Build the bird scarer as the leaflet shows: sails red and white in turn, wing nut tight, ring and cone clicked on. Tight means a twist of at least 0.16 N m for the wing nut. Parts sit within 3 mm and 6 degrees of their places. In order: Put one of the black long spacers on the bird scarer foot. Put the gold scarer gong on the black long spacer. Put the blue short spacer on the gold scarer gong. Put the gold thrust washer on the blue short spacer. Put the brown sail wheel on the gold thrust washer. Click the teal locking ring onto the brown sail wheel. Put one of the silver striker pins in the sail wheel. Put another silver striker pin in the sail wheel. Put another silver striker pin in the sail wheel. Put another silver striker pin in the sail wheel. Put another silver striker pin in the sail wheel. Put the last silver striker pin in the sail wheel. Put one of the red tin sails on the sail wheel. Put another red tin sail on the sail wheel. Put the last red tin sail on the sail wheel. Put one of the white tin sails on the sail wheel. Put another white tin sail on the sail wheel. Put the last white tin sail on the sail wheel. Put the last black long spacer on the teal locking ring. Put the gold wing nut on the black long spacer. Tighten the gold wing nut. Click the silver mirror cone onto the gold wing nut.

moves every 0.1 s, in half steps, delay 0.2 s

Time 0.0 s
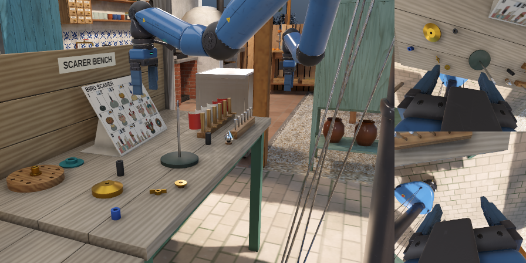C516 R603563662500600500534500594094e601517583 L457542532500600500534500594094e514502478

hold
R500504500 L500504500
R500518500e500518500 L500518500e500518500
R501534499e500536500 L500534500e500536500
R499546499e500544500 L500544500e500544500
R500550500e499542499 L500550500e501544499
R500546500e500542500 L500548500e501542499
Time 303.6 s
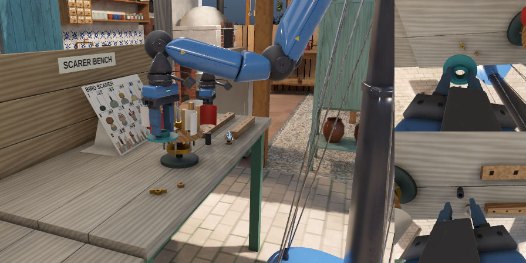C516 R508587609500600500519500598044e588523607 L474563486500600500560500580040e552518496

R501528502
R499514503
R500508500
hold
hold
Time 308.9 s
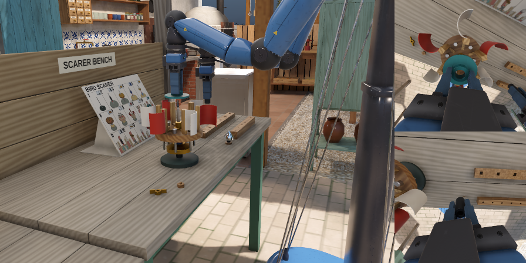C516 R508562611500600500518500598023e585522608 L480548559498600501517499598040e549513523

L502532499
L502538499499500498500
L502544499
L502544499
L500542500
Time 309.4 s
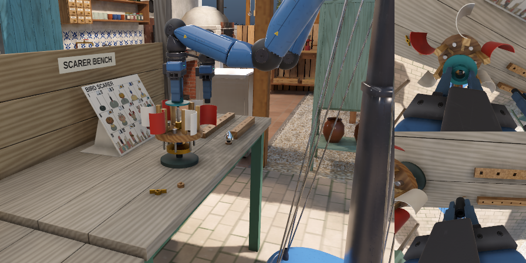C516 R508562611500600500518500598023e585522608 L480556559500600500517500598040e550514522

L501536502
L501530502
L500520500
L500510500
L500506500
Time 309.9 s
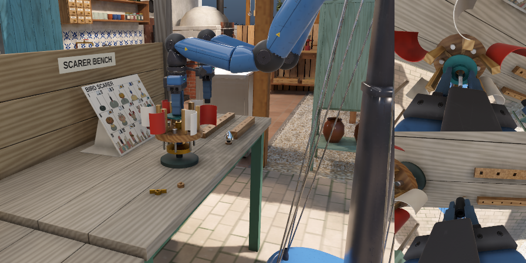C516 R508562611500600500518500598023e585522608 L480567559500600500517500598040e551515522

hold
hold
L502500499
hold
hold
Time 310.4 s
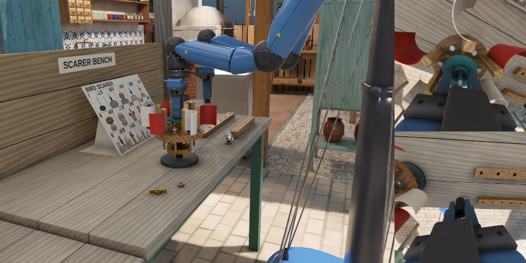C516 R508562611500600500518500598023e585522608 L480568559500600500517500598040e551515522

hold
L500500500
L498502501
L500504500
L502504499
L502506499
L502506499
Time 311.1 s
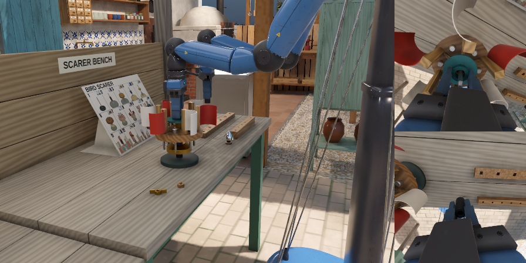C516 R508562611500600500518500598023e585522608 L480569559500600500517500598040e551515522

L502506499
L500506500
L500506500
L500506500
L500508500
